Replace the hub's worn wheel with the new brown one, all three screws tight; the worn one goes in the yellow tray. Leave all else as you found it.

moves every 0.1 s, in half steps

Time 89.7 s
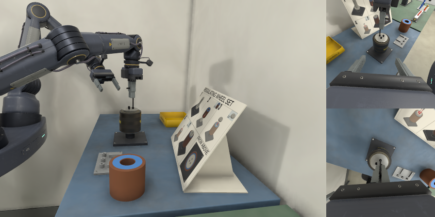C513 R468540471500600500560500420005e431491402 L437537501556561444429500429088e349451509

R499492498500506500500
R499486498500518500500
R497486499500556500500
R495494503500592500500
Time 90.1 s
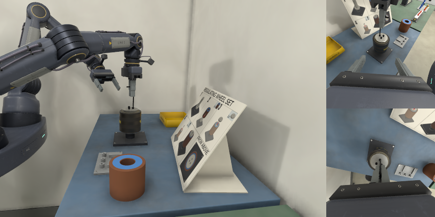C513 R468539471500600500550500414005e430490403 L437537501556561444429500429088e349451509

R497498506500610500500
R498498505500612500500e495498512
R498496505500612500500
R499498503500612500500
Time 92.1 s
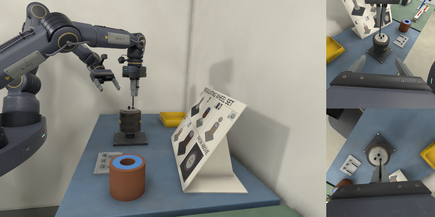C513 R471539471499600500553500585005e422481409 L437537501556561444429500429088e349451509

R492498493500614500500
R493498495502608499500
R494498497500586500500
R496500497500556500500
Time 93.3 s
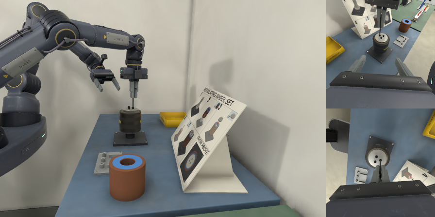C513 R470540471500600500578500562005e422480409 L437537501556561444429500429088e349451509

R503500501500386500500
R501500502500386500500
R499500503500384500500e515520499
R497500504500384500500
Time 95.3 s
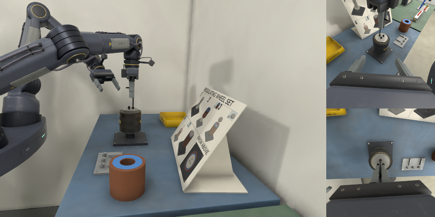C513 R468540471500600500534500406005e431491403 L437537501556561444429500429088e349451509

R501500493500434500500
R500500496500476500500
hold
hold
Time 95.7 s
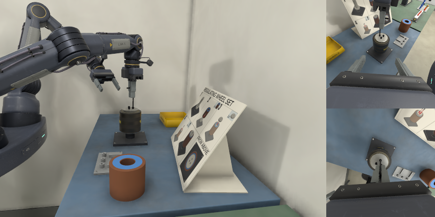C513 R468540471500600500561501420005e432492402 L437537501556561444429500429088e349451509

R498492496499508498500
R497486499499520498500
R497486499500556500500
R495494503500592500500
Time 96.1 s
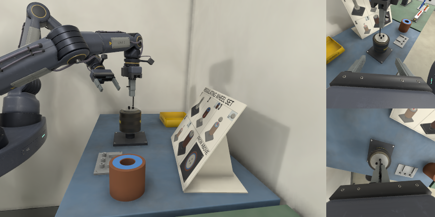C513 R468538471500600500542500409005e431490403 L437537501556561444429500429088e349451509

R496498505500608500500
R498498505500614500500
R500498504500614500500e495498512
R500498504499614498500
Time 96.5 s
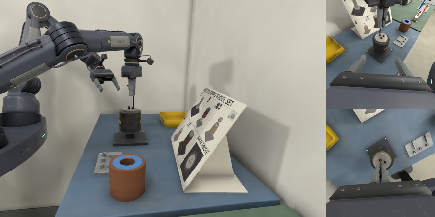C513 R468538473500600500461500408005e429488405 L437537501556561444429500429088e349451509

R502498504500612500500
R504498503500614500500
R504498500500612500500
R504498500500612500500e496502509
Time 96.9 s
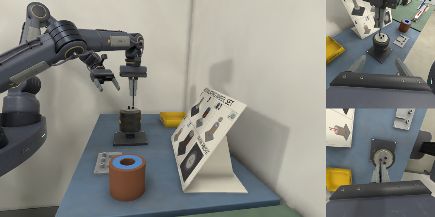C513 R469538473500600500405499468005e427487408 L437537501556561444429500429088e349451509

R504498498502614499500
R504498495500612500500
R504498495500612500500
R503498494500614500500
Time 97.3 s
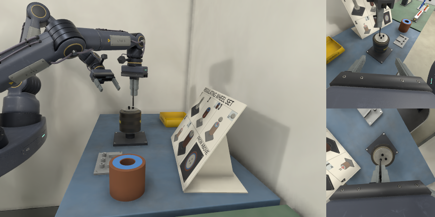C513 R470538473500600500414500550005e426486409 L437537501556561444429500429088e349451509

R502498492500614500500e496496502
R502498492500610500500
R500500491500614500500
R498498492500612500500
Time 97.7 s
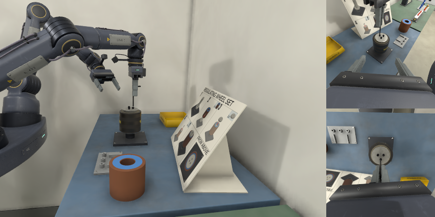C513 R471538472500600500472500596005e424484409 L437537501556561444429500429088e349451509

R497498490500612500500
R497498490500612500500e495490496
R495498491500612500500e495490496
R494498494500614500500e491490500
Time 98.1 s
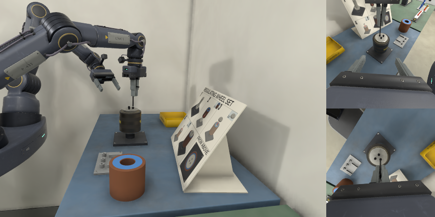C513 R471538471499600500562501579005e423481409 L437537501556561444429500429088e349451509

R493498495499614498500e488488502
R493498495499608498500
R493498495502586499500
R494500497502554499500
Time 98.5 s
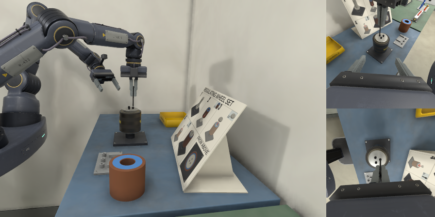C513 R470538470500600500599500513005e420478409 L437537501556561444429500429088e349451509

R496506497500528500500
R499510498
R501508497500492500500
R501502497500474500500
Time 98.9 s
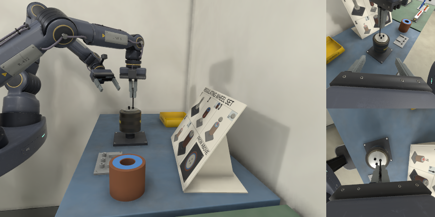C513 R469540470500600500600500502005e420478409 L437537501556561444429500429088e349451509

R503500496500438500500
R504500498500402500500
R504500500500388500500
R505500502499384498500e517520498
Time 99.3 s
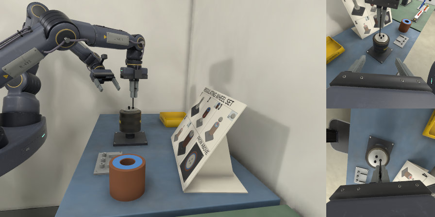C513 R470540471499600500585500553005e422480409 L437537501556561444429500429088e349451509

R504500503500384500500
R502500504502384499500
R500500504502386499500
R499500503500384500500
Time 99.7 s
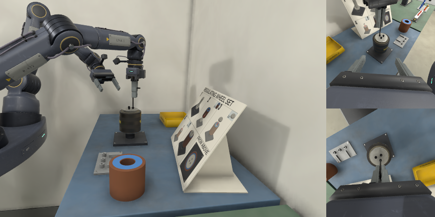C513 R471540472500600500514500599005e424484409 L437537501556561444429500429088e349451509

R497500504500382500500
R496500502501386497500e511514496
R495500503501382497500
R494500501500384500500
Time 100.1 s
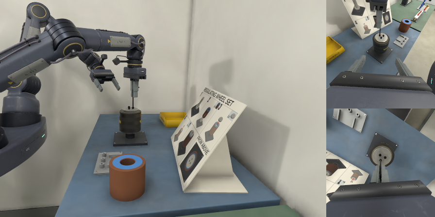C513 R470540473500600500424500566005e426486408 L437537501556561444429500429088e349451509

R494500501500384500500
R493500499500384500500
R492500498500386500500
R491500496500384500500e510510490
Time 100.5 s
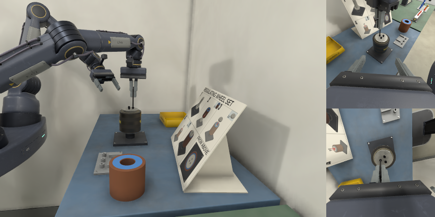C513 R469540474499600500401499485005e427488408 L437537501556561444429500429088e349451509

R493500495502384499500e511510487
R493500492502384499500e511508487
R493500492500382500500
R495500491499386498500
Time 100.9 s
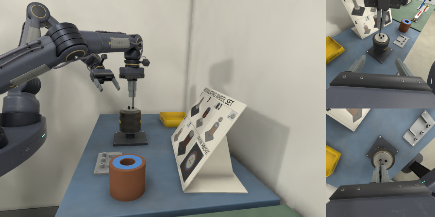C513 R468540473500600500448500414005e429489405 L437537501556561444429500429088e349451509

R497500490500382500500
R499500489500382500500
R500500491500384500500e510514493
R501500490499394498500e512516493
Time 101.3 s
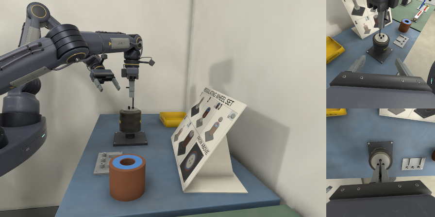C513 R468540471500600500534500406005e431491403 L437537501556561444429500429088e349451509

R501500493500434500500e507510496
R500500496500474500500
hold
hold
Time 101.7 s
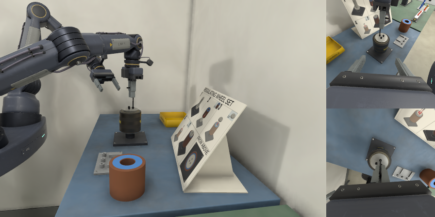C513 R468540471500600500560500420005e432492402 L437537501556561444429500429088e349451509

R498494496500508500500
R499486498500520500500
R497486499499556498500
R495492503499592498500
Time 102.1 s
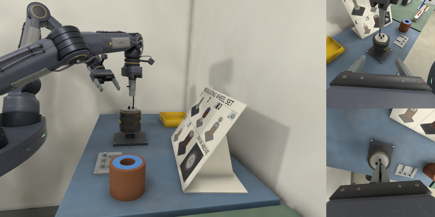C513 R468538471500600500542500409005e431491403 L437537501556561444429500429088e349451509

R494496506500608500500
R498498505500612500500e495498512
R500498504500614500500
R500500504500610500500
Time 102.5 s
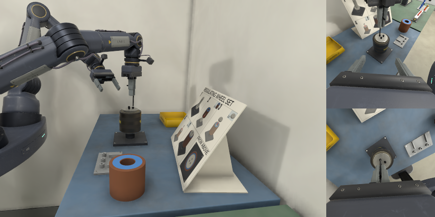C513 R468538472500600500461500408005e429489405 L437537501556561444429500429088e349451509

R502498504500610500500
R503498501500614500500
R504498500500614500500e494500510
R504498500500614500500
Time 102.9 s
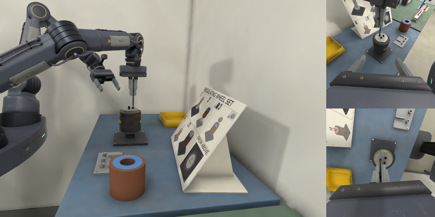C513 R469538473500600500405500469005e427487407 L437537501556561444429500429088e349451509

R504498498500612500500
R505498497499612498500
R504498495499612498500
R503498494502612499500e498496501
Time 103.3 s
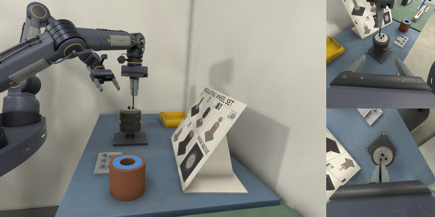C513 R470538473500600499414500551005e426486410 L437537501556561444429500429088e349451509

R502498492502614499500
R501498490500614500500
R501498493500612500500
R500498491500612500500e496494497
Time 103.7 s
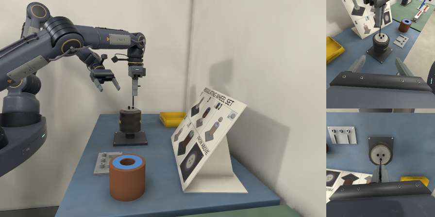C513 R471538472500600500472500596005e424484410 L437537501556561444429500429088e349451509

R497498490500612500500e497494495
R495498491502612499500
R495498491502612499500
R494498494500610500500
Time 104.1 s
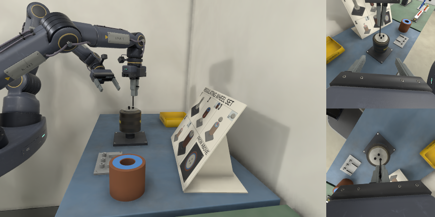C513 R471538471500600500562500578005e423481408 L437537501556561444429500429088e349451509

R493498495500612500500
R493498495500608500500
R493498495500584500500
R494500497500556500500
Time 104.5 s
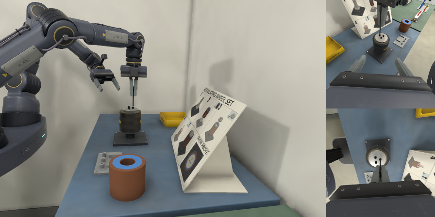C513 R470538470500600500599500513005e420478410 L437537501556561444429500429088e349451509

R496506497502528499500
R499512498e506506494
R501508497500492500500e510510497
R501502497500476500500
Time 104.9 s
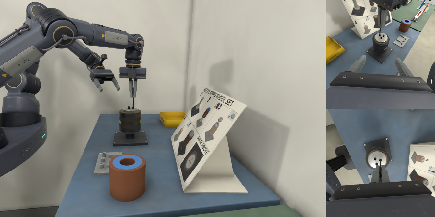C513 R469540470500600500600500503005e420479409 L437537501556561444429500429088e349451509

R504500498500438500500
R504500498499402498500
R504500500499388498500
R504500500500386500500
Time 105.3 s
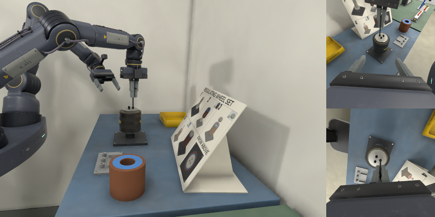C513 R470540471500600500578500562005e422481409 L437537501556561444429500429088e349451509

R504500503500384500500e517520498
R502500504500382500500
R502500504500384500500
R499500503502384499500
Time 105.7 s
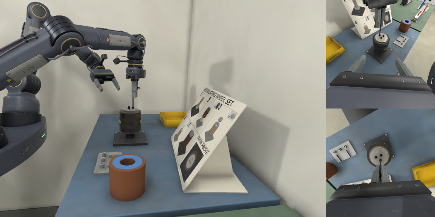C513 R471540472499600500513500599005e425484409 L437537501556561444429500429088e349451509

R497500504502386499500
R497500504499386498500
R495500503499386498500e509516500
R494500501500384500500
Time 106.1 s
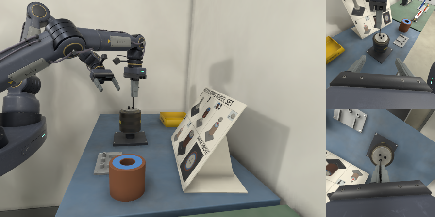C513 R470540473500600500425500566005e426487409 L437537501556561444429500429088e349451509

R493500499500384500500
R493500499500382500500
R492500498500386500500
R493500495500384500500
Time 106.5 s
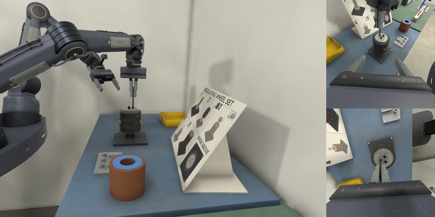C513 R469540474500600500400500494005e427488408 L437537501556561444429500429088e349451509

R493500495502386499500e511510487
R493500492500382500500e513512486
R495500491500384500500e510510490
R495500491500384500500e509508491
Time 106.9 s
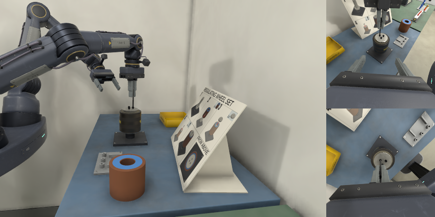C513 R468540473500600500440500420005e430489405 L437537501556561444429500429088e349451509

R497500490500386500500e509510491
R497500490500386500500e509510491
R500500491500382500500e508514489
R500500491500390500500
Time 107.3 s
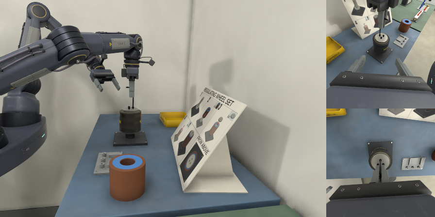C513 R468540472500600500523500403005e431492403 L437537501556561444429500429088e349451509

R501500493500432500500
hold
hold
hold
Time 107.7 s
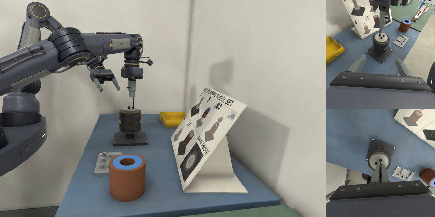C513 R468540471500600500560500420005e432492402 L437537501556561444429500429088e349451509

R499490498500506500500
R498480496500510500500
R497472495499508498500
R497466490
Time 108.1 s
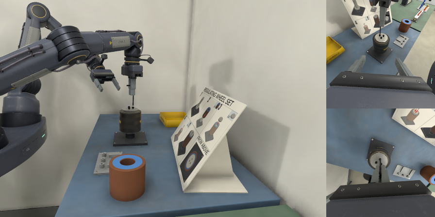C513 R468536470500600500556500417005e431491403 L437537501556561444429500429088e349451509

R495456466501502497500
R495448437501504497500
R496452404501512490500
R495470387501520481500e479452377
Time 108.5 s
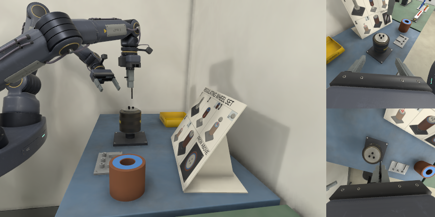C513 R468527458504600500552498415005e429483390 L437537501556561444429500429088e349451509

R495478378500526475500e463450370 L504500491
R497478377501528472500e447450381 L516504482
R498476374501530472500 L536514462
R496478375501530472500 L554522441
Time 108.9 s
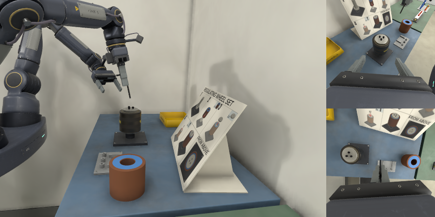C513 R468523434522597499535491407005e417471363 L440538498556561444429500429088e353451508

R497478377501530472500 L567528427
R497478377501530472500 L574532423
R495476378501530472500e386456450 L573538424
R495476378500530470500 L568540429
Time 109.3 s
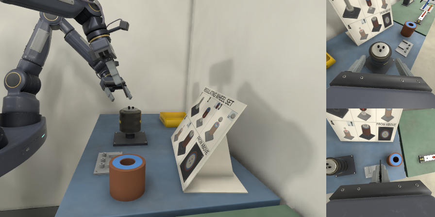C513 R467518404544589491507487401005e393461347 L457546480555561444429500430088e370455505

R496476375500530470500 L554536444
R493474374501530472500 L538530461
R492474377501530472500 L522520477
R493474374500530470500 L513514486
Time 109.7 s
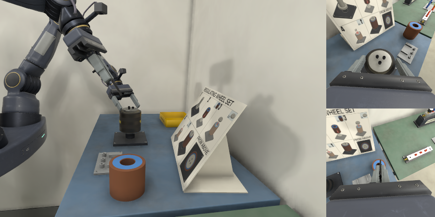C513 R467513376559578480481489402005e363450353 L467553471556561444429500430088e381459502

R494474376500528470500 L506506494
R493474374500530470500 L503502496
R493476386499528473500
R492480406499522478500
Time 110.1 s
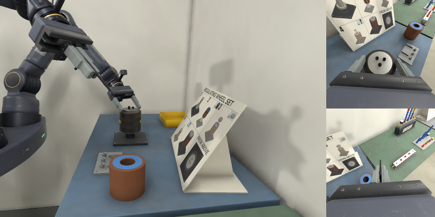C513 R466508353568566468461495408005e350448365 L468554470556561444429500429088e383460501

R493484433500516484500
R494490460500510491500 L498498501500500500460
R497494481 L498498501500500500460
L498498501500500500460
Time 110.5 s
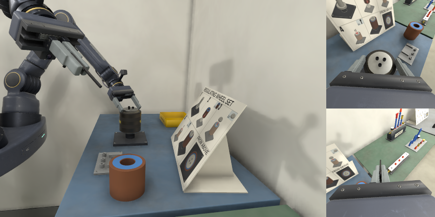C513 R465506340571559461452500413005e349447368 L468554470556561444429500429088e383460501

hold
L497498499500500500460
L497500499500500500460
L497500499500500500490
L497500499500500500490
L497500499502500499490
hold
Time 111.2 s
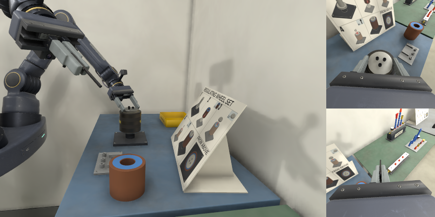C513 R465505340571559461452500413005e349447368 L468554470556561444429500429071e383460501

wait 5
R496498502
hold
hold
hold
L497490499
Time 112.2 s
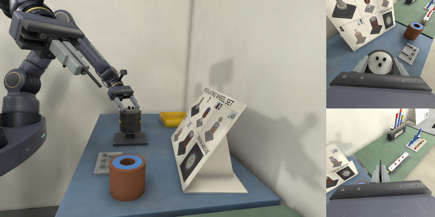C513 R465505340571559461452500413005e349447368 L468554470556561444429500429071e383460501

L496478502
L491456516500498500500
L482444535
R496498502 L470456557499494498500e452480508
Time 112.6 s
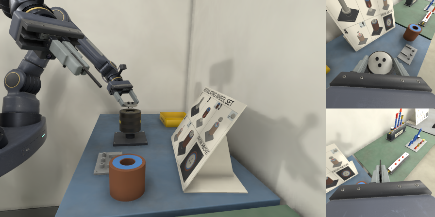C513 R465505340570559461452500413005e349447368 L466547473556562445430500429071e376456501

L462478580499490498500
L456492587500488500500
L457502592500488500500
L458518586500488500500
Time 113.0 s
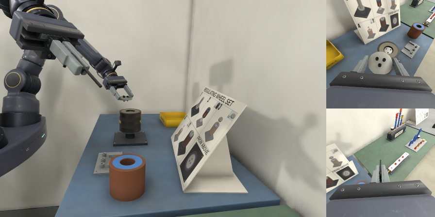C513 R465505340570559461452500413005e349447368 L458544489560562449436500424071e367454506

L463538575500488500500
L473562555500488500500
L481582533500490500500
L491594516500490500500
